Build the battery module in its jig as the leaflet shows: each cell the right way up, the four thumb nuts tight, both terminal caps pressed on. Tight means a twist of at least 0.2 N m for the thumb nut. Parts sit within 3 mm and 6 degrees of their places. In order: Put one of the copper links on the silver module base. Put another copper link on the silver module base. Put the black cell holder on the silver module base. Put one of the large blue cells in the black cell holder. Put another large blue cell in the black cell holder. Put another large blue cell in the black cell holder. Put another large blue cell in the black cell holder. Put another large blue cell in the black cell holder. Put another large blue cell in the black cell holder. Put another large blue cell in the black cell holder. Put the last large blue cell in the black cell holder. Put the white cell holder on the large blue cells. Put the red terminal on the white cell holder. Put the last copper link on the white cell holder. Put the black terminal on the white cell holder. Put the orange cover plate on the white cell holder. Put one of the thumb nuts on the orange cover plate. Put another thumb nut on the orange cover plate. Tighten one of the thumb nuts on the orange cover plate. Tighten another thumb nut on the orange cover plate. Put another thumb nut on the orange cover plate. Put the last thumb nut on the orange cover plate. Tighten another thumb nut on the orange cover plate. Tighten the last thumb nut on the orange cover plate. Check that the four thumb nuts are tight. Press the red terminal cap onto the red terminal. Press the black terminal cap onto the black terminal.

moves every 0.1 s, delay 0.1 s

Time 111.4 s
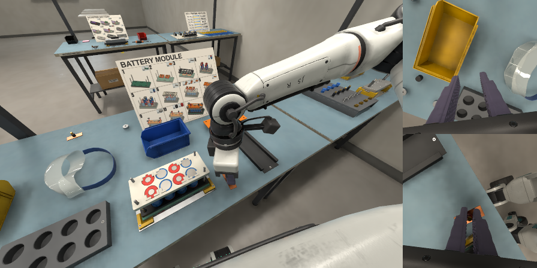C545 R523590293515599494485496401011e581505307 L370572272499600500546501589038e367523197

R480450496500498499500
R469461493500498499500
R457473491500497500500e457482498
R449486490499497500500e448487499
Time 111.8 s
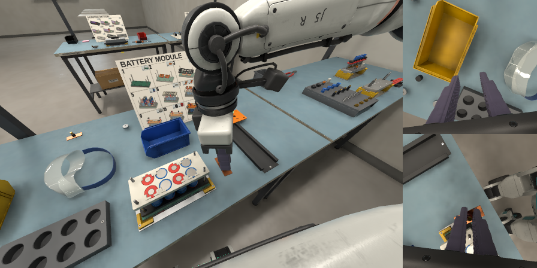C545 R514568291515599495487497401011e574495304 L370572272499600500546501589038e367523198

R446497490499497500500e445495499
R447503490500496501500e447500497
R448505490501496501500
R448508490501497501500
